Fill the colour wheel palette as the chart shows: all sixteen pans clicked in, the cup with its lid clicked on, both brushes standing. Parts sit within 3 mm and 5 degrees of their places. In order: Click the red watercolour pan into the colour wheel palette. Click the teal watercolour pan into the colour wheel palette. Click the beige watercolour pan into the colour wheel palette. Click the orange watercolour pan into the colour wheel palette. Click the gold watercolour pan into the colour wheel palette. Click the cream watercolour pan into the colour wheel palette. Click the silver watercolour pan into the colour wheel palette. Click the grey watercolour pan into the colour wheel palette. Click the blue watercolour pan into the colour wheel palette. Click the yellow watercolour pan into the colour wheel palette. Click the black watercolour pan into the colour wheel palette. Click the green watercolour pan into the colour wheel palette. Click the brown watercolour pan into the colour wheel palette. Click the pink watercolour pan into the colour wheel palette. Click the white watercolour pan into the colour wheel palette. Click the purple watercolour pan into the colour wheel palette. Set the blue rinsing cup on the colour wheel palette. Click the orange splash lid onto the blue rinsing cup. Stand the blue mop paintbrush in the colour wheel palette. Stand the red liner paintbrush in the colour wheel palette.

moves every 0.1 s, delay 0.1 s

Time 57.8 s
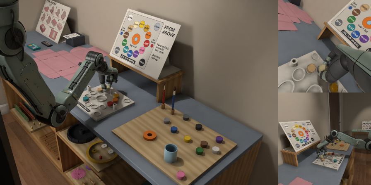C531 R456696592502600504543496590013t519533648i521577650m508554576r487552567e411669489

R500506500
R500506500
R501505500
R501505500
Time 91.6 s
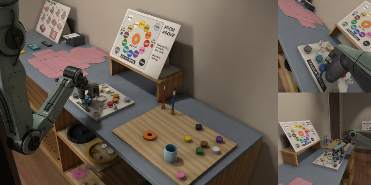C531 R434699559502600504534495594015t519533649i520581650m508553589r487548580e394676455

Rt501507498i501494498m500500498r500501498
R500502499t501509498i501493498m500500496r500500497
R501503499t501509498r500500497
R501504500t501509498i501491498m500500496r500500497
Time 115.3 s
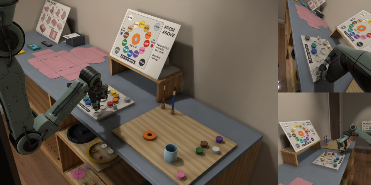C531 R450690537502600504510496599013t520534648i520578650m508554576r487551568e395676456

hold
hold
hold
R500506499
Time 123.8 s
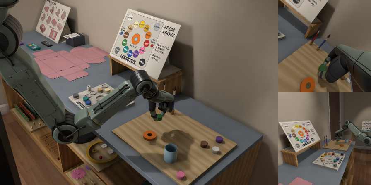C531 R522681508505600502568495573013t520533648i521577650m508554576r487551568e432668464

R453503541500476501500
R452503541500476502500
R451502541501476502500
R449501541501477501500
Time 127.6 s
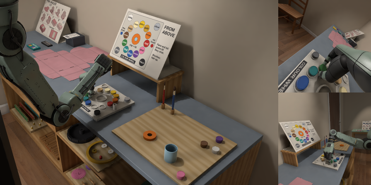C531 R430699579497600504430495571013t520533649i521577650m508554576r487551568e415668489

hold
R501503501t500509498i501492498
R501502501t499500500i500499500
R501501501t500499500i500501500
R501500501
R501499500t500499500i500501500
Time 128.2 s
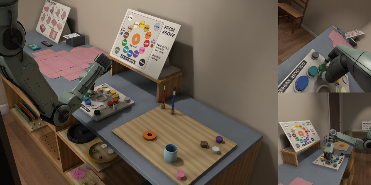C531 R430699579498600504430496571016t520531649i521579650m508554576r487551568e415668490

R501497500
R500487500t500497500i500503500
R502477499t500499500i500501500
R510477494500502501500t500497500i499504500m500499503r500499502
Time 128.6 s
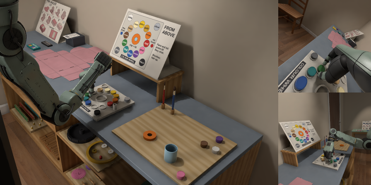C531 R430695579498600504430496571018t520530649i521581650m508554576r487551568e415668490

R519481487499505501500t499498500m500499507r500498506
R534484477499506501500m500498509r500497508
R545487469499506501500m499500507r500498508
R544491469499510501500m500500503r500499505
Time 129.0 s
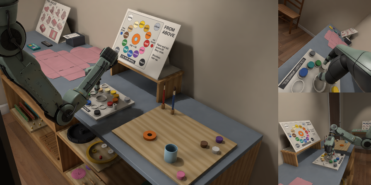C531 R442687572497600504436495576021t520528649i520584650m508552584r487548575e420667490

R537495473499515501500m500500503r500500503
R532497477498519501500m500500503
R530497478498523502500r500500501
R532498476498524502500m500501502
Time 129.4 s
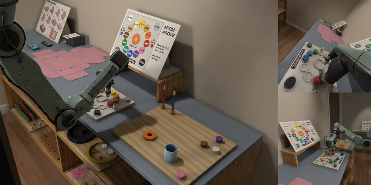C531 R458684561495600503457495590021t520528649i520585650m508552588r487548579e424668484

R536499472498524502500
R539500471499524503500
R543500471500524503500
R551500468500524502500
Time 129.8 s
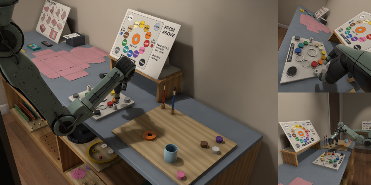C531 R475684549491600504493495600022t520528649i520585650m508552589r487548579e425669477

R558500463499524502500
R560498459500523502500
R558497458500523501500
R556498460500523501500
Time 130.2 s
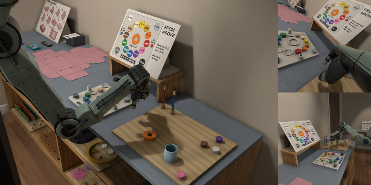C531 R500683533489599508529495596022t520528649i520585650m508552589r487548579e431668471

R554499462500523501500
R553499463501523501500
R551499464501524501500
R546500466501524501500
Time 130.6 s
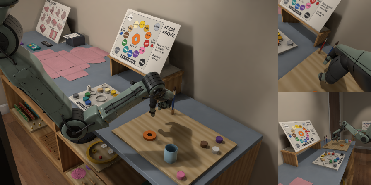C531 R524682517489598514561496579022t520528649i520585650m508552589r487548579e440665466

R541500468501525501500
R535500472501525501500
R532500476502525500500
R529501480502525500500
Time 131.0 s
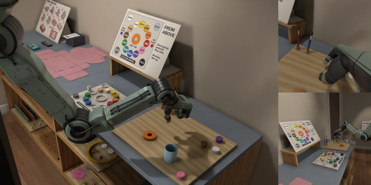C531 R542682504492598520586497551022t520528649i520585650m508552589r487548579e446662463

R528502481502523500500
R535503477501516499500
R544504471500510499500
R545506470500506499500
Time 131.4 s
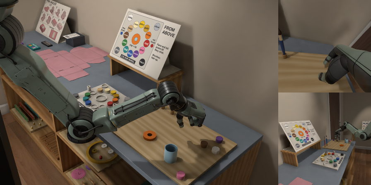C531 R558683494498597524597496524022t520528649i520585650m508552589r487548579e449660461

R539508474500504499500
R525510483500504499500
R512510493500504499500
R504507498
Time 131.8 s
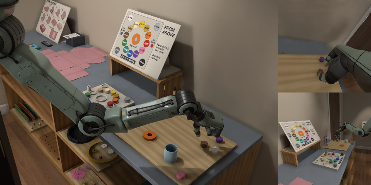C531 R572687485499597525598497517022t520528649i520585650m508552589r487548579e460652458

hold
hold
R500500501
hold
hold
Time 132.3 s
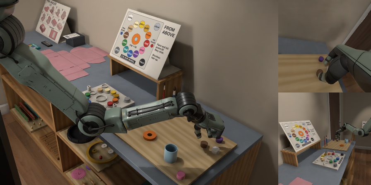C531 R573688485500597525599496516022t520528649i520585650m508552589r487548579e460652458

R500512501
R500524501
R500526501
R500521501t500502500i500498500
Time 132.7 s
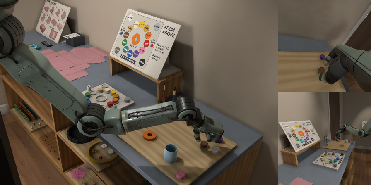C531 R573695485500597525599496516022t520528649i520585650m508552589r487548579e460653458

R500513501t500505500i501495500
R500506500t500505500i501495500
R500501500t500505500i501495500
Rt500504500i500495500
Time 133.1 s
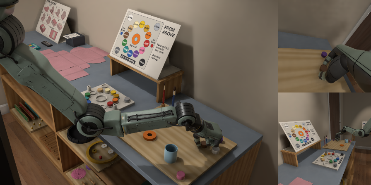C531 R573700485500597525599496517015t520532649i521580650m508552589r487548579e459653458

Rt500503499i500496499
R500498500t500510497i501489497m500500497r500501498
R500486500t501517495i502482494m500499496r500500496
R500473499t502519495i503482495
R500468499t502519495i503482495m500500496r500500497
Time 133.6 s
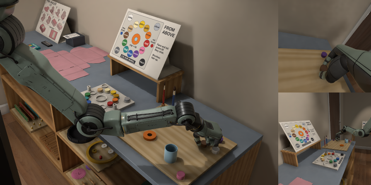C531 R573698485500597525599496516012t519534648i520578650m508552587r487549577e459653458

R500470499t502520494i503481494m500500496r500500497
R501482500m500500496r500500497
R500494500i503482494m500500496r500501497
R500500500t503518495m500500496r500501497
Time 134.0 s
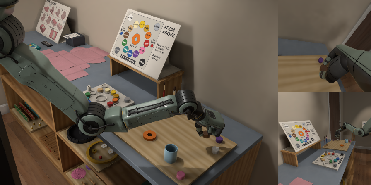C531 R573686485501597525599495516012t519534648i521578650m509552582r487548573e461652458

hold
R499499501t502519495i502481494m500501497r500501497
R492495505500498500500
R484491512500497500500
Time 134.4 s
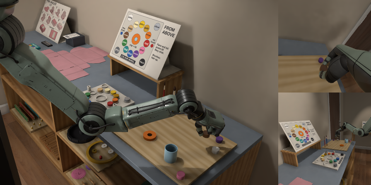C531 R573686485500597525599496516012t520534648i521577650m509552578r487550570e461652458

R471491521500497500500m500501499r500502499
R460492529500497500500
R456496533500493501500t503518495i503483495
R458498533500488501500
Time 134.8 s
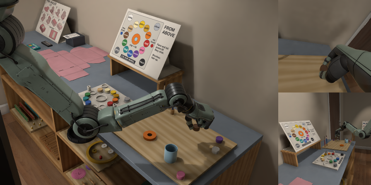C531 R561682493500597525598495521013t519534648i521577650m509554576r487552568e452658461

R462498532500482501500
R463497532500478501500
R458497536500476501500
R452498539501477501500
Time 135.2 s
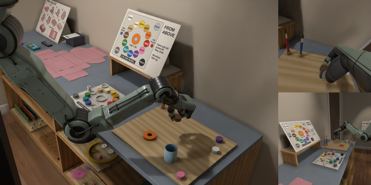C531 R542681507494597523590495544013t520534648i521577650m509554576r487552568e444663464

R450500539501479501500
R451501539500481501500
R451502541500482501500
R450503543501483501500
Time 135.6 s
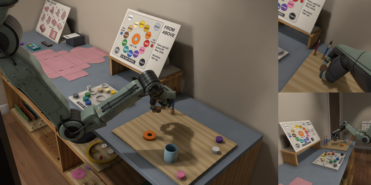C531 R520680523487597520572495570013t520534648i521577650m509554576r487552568e437666467

R450502543501484501500
R450501542500484501500
R451502540500484501500
R451503540501483501500
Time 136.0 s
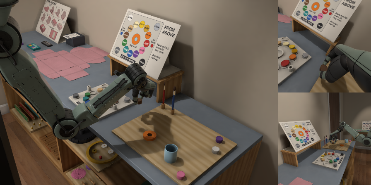C531 R498681541483597516553496585013t520534648i521577650m509554576r487552568e429669472

R452501540501482501500
R452500540501480501500
R452500539501478501500
R454501538500477501500
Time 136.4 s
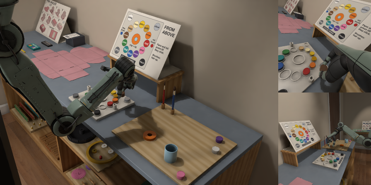C531 R476682558479597510528496596013t520534648i521577650m509554576r487552568e424669477

R460502535500476501500
R463504532501477501500
R459506534501485501500
R454508537501494501500
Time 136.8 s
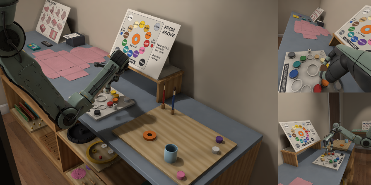C531 R457683572477597502493496600013t520534648i521577650m509554576r487552568e424667486

R457509532501497501500
R465510524
R478511516501498500500
R489512509501498500500
